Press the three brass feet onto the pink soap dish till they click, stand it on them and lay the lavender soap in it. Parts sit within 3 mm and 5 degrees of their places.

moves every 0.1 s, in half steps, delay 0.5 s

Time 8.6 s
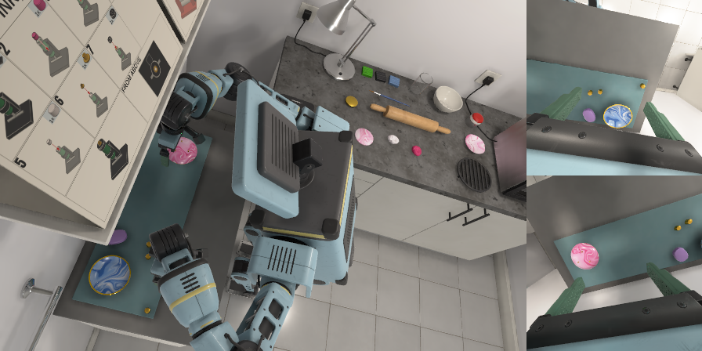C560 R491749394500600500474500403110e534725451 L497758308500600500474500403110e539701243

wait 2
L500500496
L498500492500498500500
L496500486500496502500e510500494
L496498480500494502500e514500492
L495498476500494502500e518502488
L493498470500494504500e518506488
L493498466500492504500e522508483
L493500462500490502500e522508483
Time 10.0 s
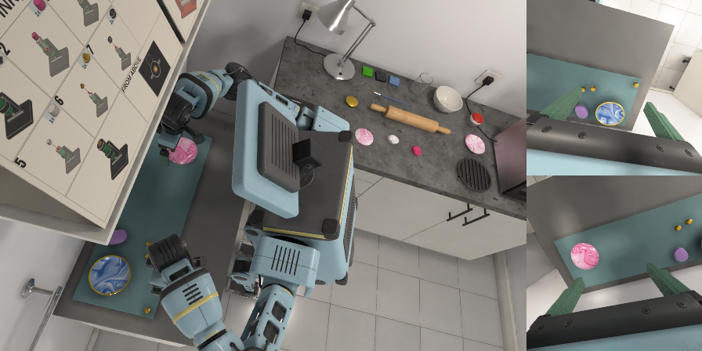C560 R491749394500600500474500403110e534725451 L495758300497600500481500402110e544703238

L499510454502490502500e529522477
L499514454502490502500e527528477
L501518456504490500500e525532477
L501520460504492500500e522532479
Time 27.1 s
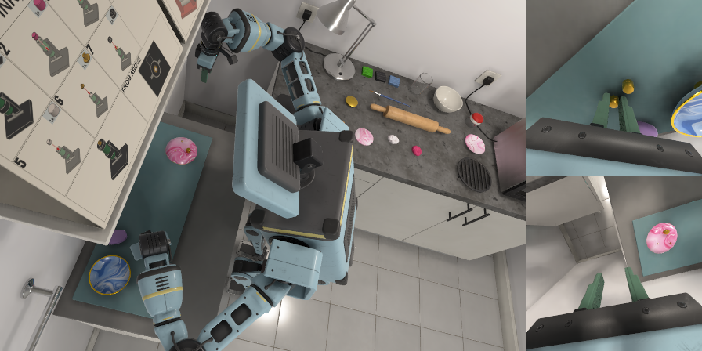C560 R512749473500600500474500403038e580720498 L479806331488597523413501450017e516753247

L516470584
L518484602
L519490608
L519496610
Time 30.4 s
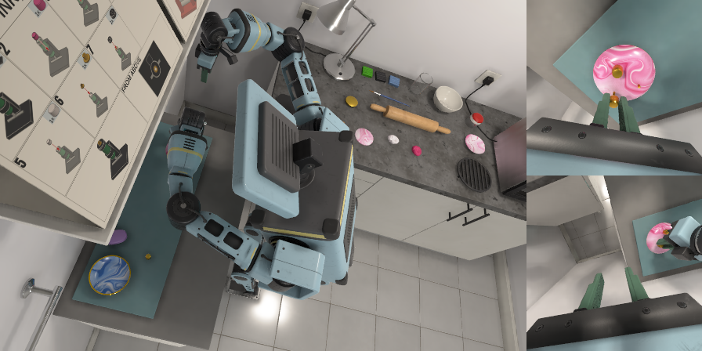C560 R512749473500600500474500403038e580720498 L497797433487596523413501450017e504748343

L500506500
L500508498
L500510498
L500508500
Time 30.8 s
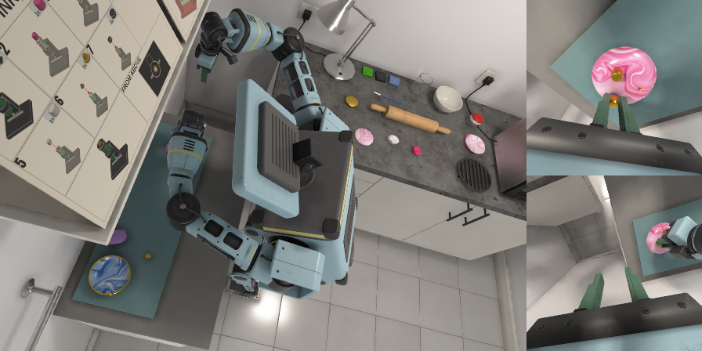C560 R512749473500600500474500403038e580720498 L497799433488597523413501450017e504749343

L500508500
L498510500
L498512500
L498500500
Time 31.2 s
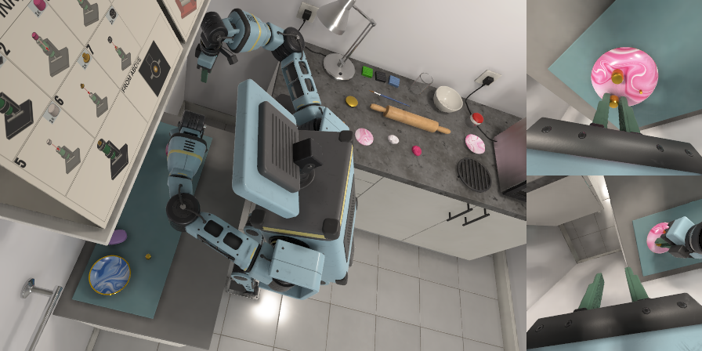C560 R512749473500600500474500403038e580720498 L497800433488597523413501450017e505750343

hold
hold
hold
hold
hold
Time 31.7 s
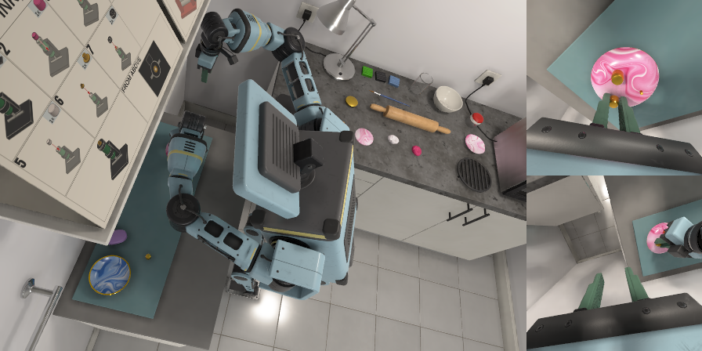C560 R512749473500600501474500403038e580720498 L497801433487596523413501450017e505750343

L500500500500500500521
hold
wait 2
L500492502
L500474502
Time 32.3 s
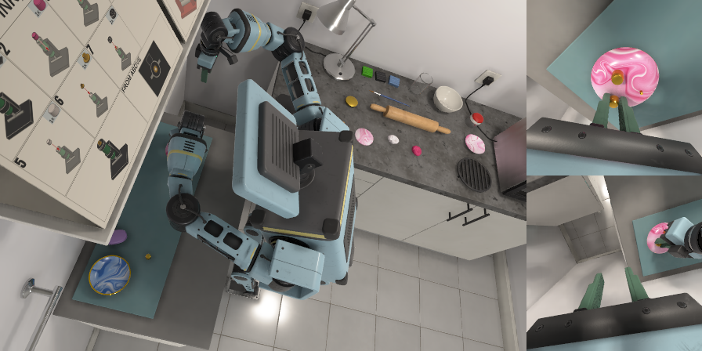C560 R512749473500600500474500403038e580720498 L497801433487596523413501450017e505750343

L500462496
L498466484498498500500
L495476464
L490484434496496496500
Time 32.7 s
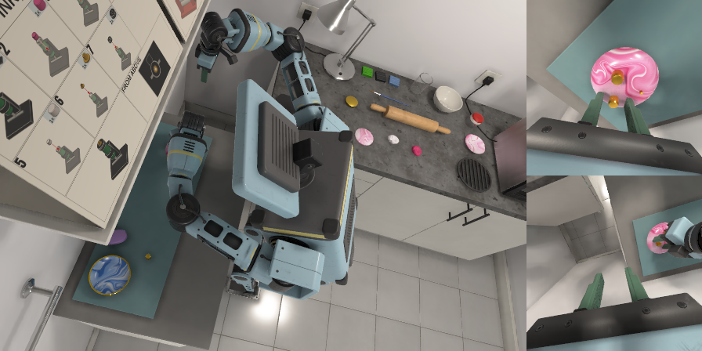C560 R512749473500600500474500403038e580720498 L497800433487596523413501450038e504750343

L484492410494494494500
L482496398494492496500
L483498392494492496500
L483500392494494494500
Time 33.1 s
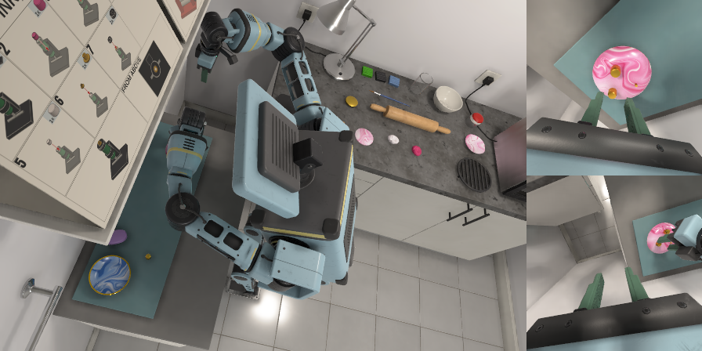C560 R512749473500600500474500403038e580720498 L497793429487597522414500449038e503746340

L483502392494494494500
L483500392492492494500
L486500394492492494500
L488502394494492494500
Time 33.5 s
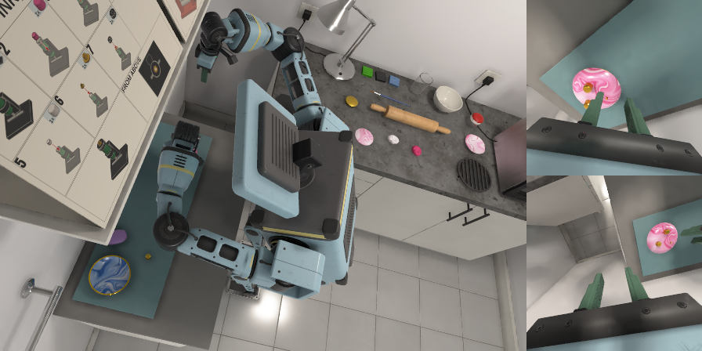C560 R512749473500600500474500403038e580720498 L493791408489598518417500445038e496745321

L486504392494492494500
L485502392492494494500
L485500390492494496500
L485500388494492496500
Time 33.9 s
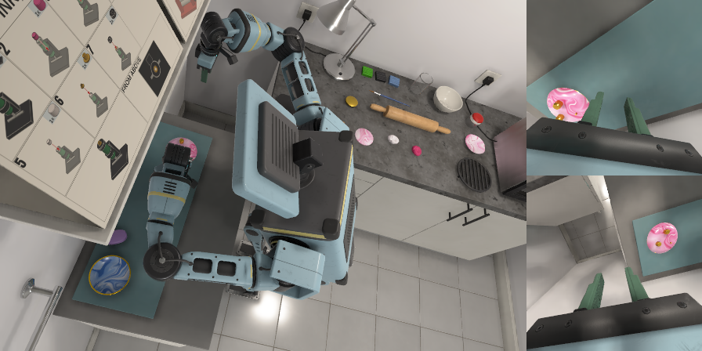C560 R512749473500600500474500403038e580720498 L490791387491599513419501441038e494746305

L483502390494492494500
L481504390492494494500
L480506394492494496500
L482510400494492496500e540496431
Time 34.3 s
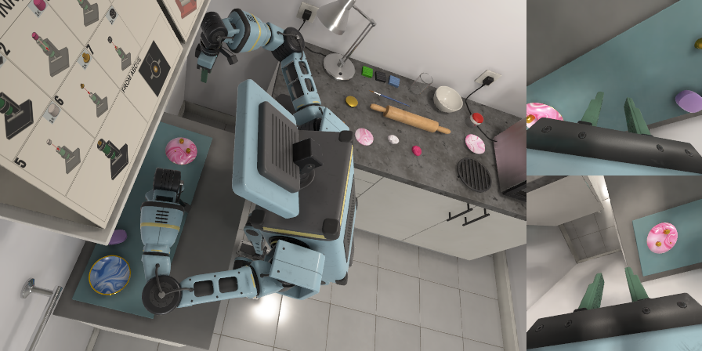C560 R512749473500600500474500403038e580720498 L487792360495600508423501436038e497747280

L486514414496494496500e537496445
L491520444496496498500
L495522470
L498512490
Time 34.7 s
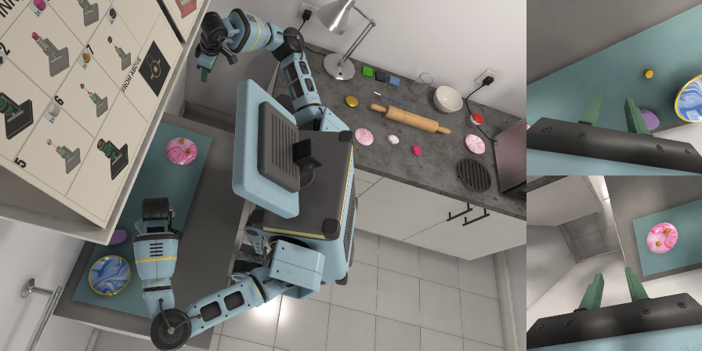C560 R512749473500600500474500403038e580720498 L483792336498600503427500432038e505747261

hold
hold
L500500500
hold
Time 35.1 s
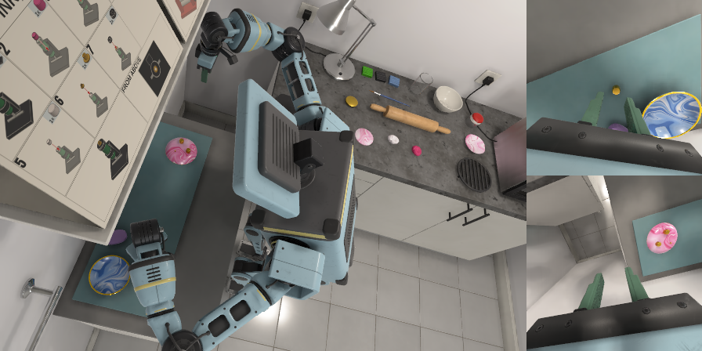C560 R512749473500600500474500403038e580720498 L481796323500600500429500430038e511747252

hold
L500520498500500498500
L498538498
L496542498
L498538500
L500522500
hold
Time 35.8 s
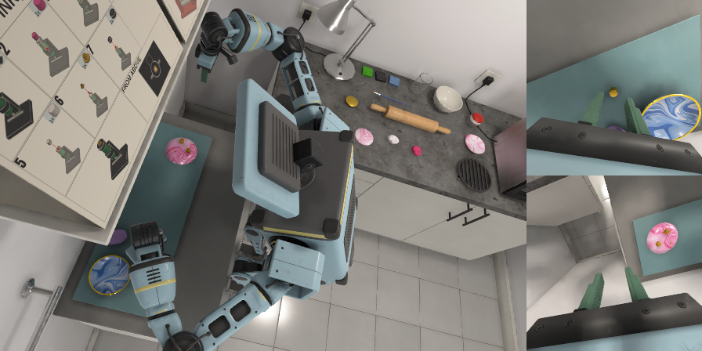C560 R512749473500600500474500403038e580720498 L480797322499600500429500430038e512748251

L500500500
L500500500500500500462
hold
hold
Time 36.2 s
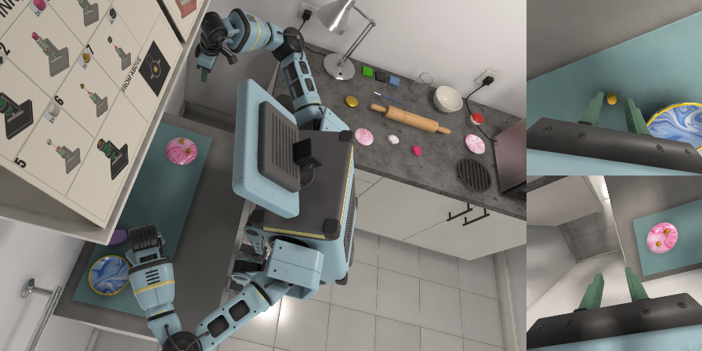C560 R512749473500600500474500403038e580720498 L480805322500600500429500429038e512751252

hold
L500496500
L500478502
L500458502
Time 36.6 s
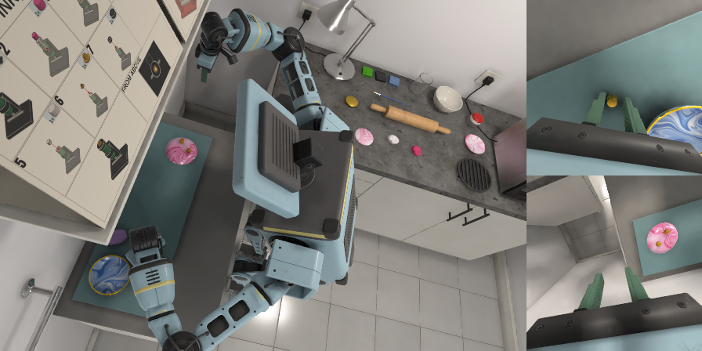C560 R512749473500600500474500403038e580720498 L480806322500600500429500429017e512751252

L502446506
L504444516
L509454548e473478537
L512466580e459482559
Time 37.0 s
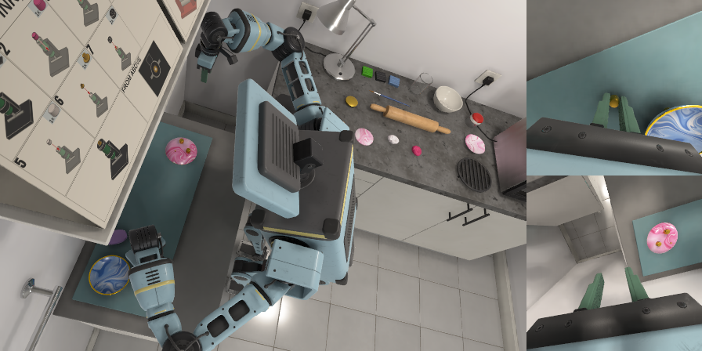C560 R512749473500600500474500403038e580720498 L480804322500600500429500429017e512751252

L512482600e454490577
L510490606
L511496608
L510498606
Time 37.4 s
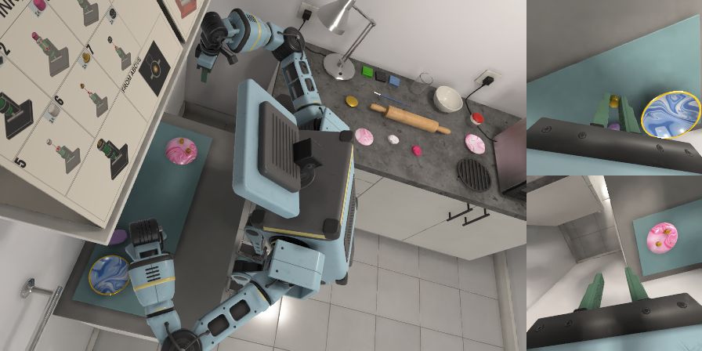C560 R512749473500600501474500403038e580720498 L481793327500600500429500429017e509746255

L512502606
L512502606
L512502606
L512500604
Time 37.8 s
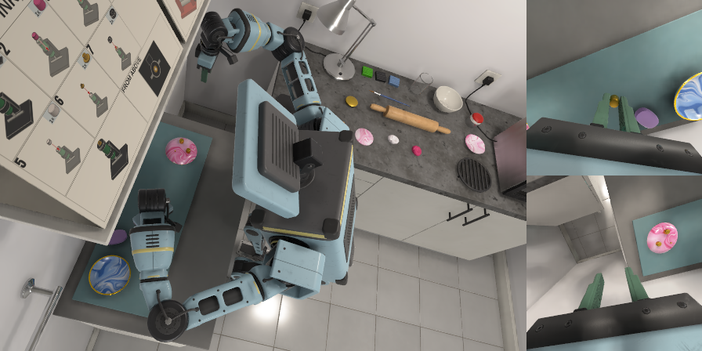C560 R512749473500600501474500403038e580720498 L483790350501600499429500429017e499745275

L512500606
L515498608
L515500608
L515504608
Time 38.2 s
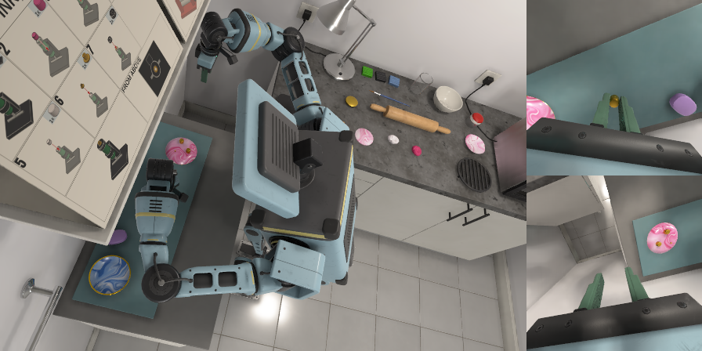C560 R512749473500600501474500403038e580720498 L486790373501600499429500429017e494745297

L513508608
L510512602
L508520580
L505524552502500502500
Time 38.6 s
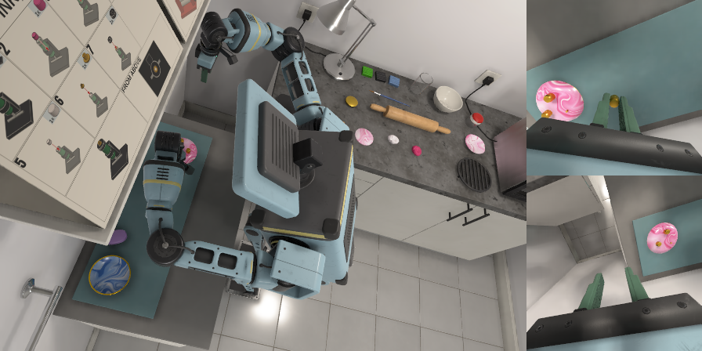C560 R512749473500600501474500403038e580720498 L489790397501600500429500429017e496744321

L501518524
L498508508
hold
hold
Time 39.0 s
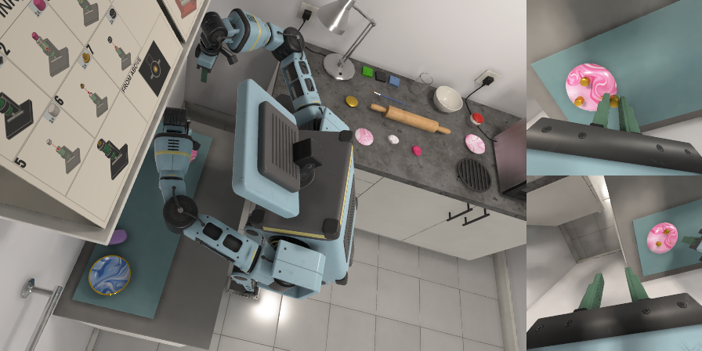C560 R512749473500600500474500403038e580720498 L492792417501600499429500429017e502744339

L500500498
hold
hold
L498504502
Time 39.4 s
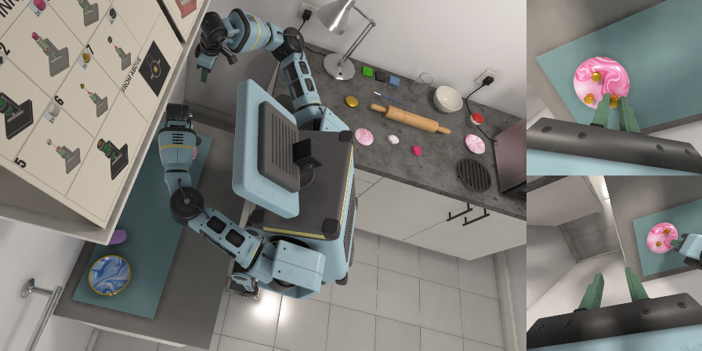C560 R512749473500600500474500403038e580720498 L492796422500600500429500429017e506745346

L498508502
L498510502
L498510500
L500512500
L500512500
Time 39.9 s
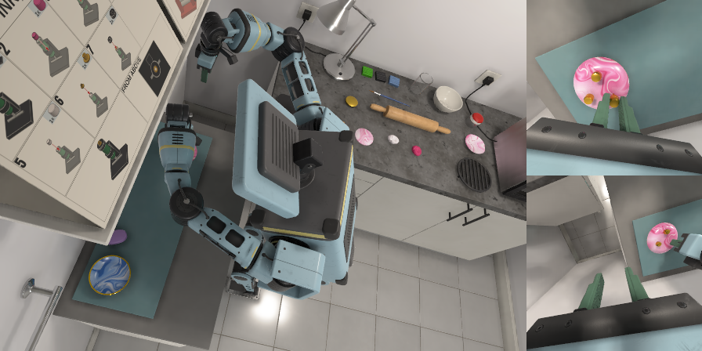C560 R512749473500600500474500403038e580720498 L492796422500600500429500429017e506745346

L500508500
L500506500
L500506500
L500508500
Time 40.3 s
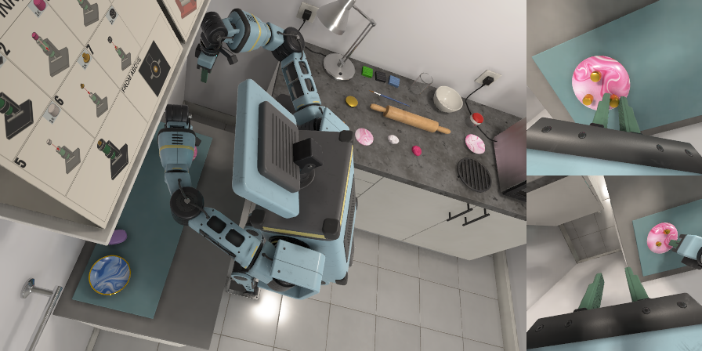C560 R512749473500600500474500403038e580720498 L492798422500600500429500429017e506746347

L500508500
L500506500
L500506500
L500510500
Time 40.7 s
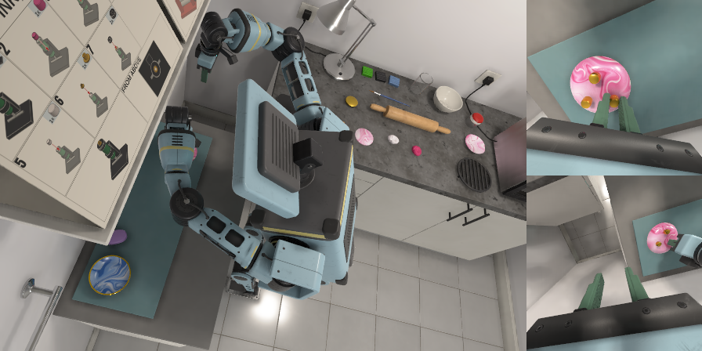C560 R512749473500600500474500403038e580720498 L492800422500600500429500429017e506747346

L500512500
L500500500
hold
hold
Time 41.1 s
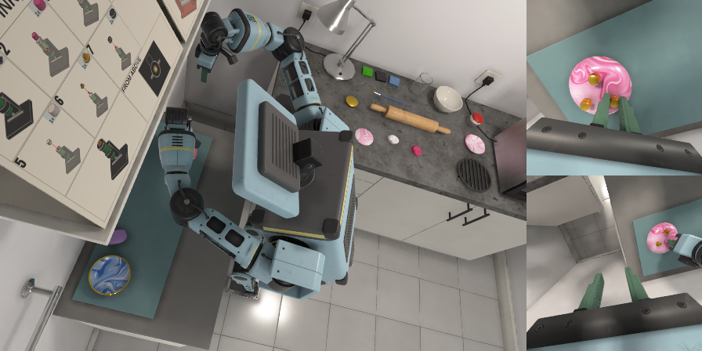C560 R512749473500600500474500403038e580720498 L492801422500600500429500429017e506748346

hold
hold
hold
L500478500
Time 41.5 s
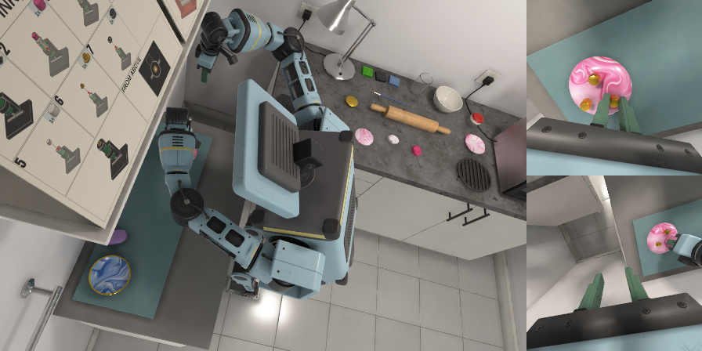C560 R512750473500600500474500403038e580720498 L492801422500600500429500429017e507748347

L500456500
L502438496502498498500
R500500498500500500494 L504432490506494494500
R500500484494500504500 L504444480514490488500
R497500468488498508500 L505460468522486481500
R495500450482496514500 L503474460524484479500
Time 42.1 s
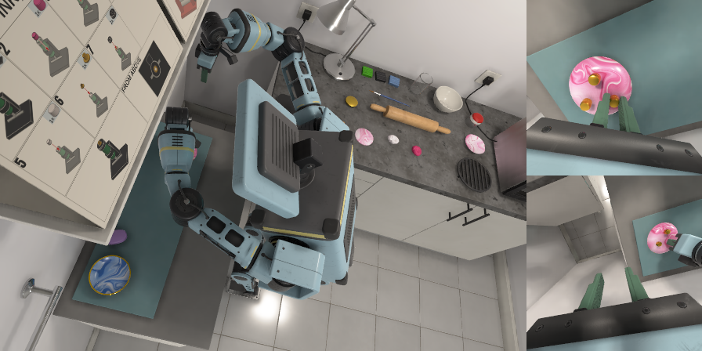C560 R512749473500600500474500403038e580720498 L492798422500600500429500429017e506746347

R492500432476496519500 L501482460526482479500
R494498424472496521500 L503484460525482477500
R496498424471496523500 L503484460525482477500
R494496424471494523500e518512510 L501484462525482477500
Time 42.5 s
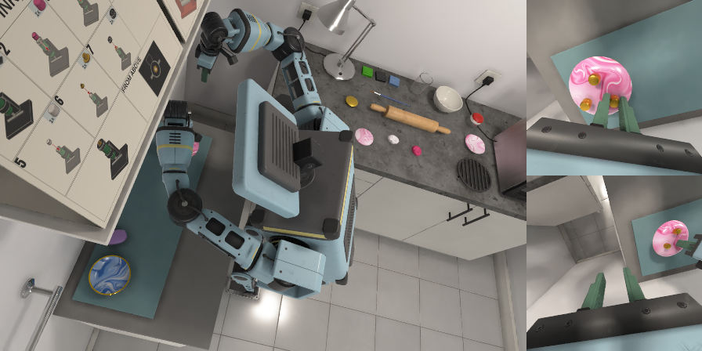C560 R512749471498600497474497403032e581721499 L493785419506600508434510426017e501743337

R492496422470494521500 L501484462525482477500
R492496422471494523500 L499484462525482477500
R494496424471496523500 L499482462525482477500
R494492426471496523500 L499480460525482477500
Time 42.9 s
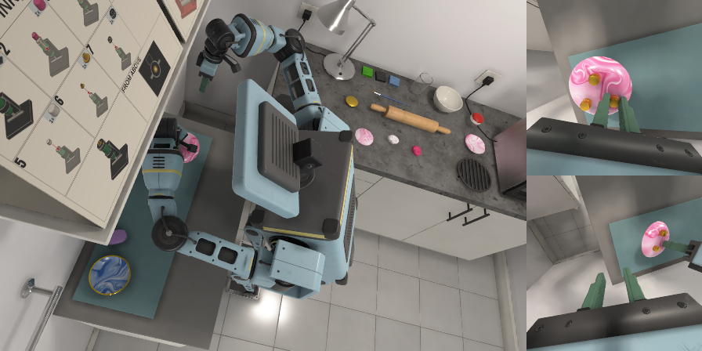C560 R511749456484597480479476405032e584724501 L493781410519594529448534422017e496749319

R494492424470494521500e504516504 L501480460525482477500
R494492422470494521500e504512504 L501482460525482477500
R492490424473496523500 L501482460526482479500
R492490426473496523500 L499480460526482479500
